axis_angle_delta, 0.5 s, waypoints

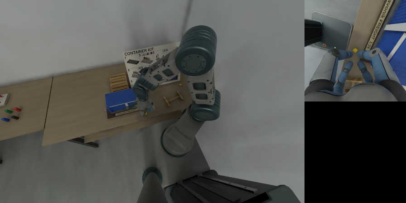R 315 99 88, 0 0 -100, 88 -48 0, 26, tips 0 -23 157, 23 0 158, 0 22 158, -23 0 158. Base. Head -17 62. Camera 1 144 785, 45 -14 -88, -29 -96 0

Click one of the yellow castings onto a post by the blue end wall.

position: 0.0 0.0 -1.0; gripper: 2.6; thumb: 0.0 0.1 0.0; index: 0.0 0.0 0.0; middle: 0.0 0.0 -0.1; ring: 0.0 0.0 -0.1
base: 0.0 0.0 0.0
head: 0.2 0.0
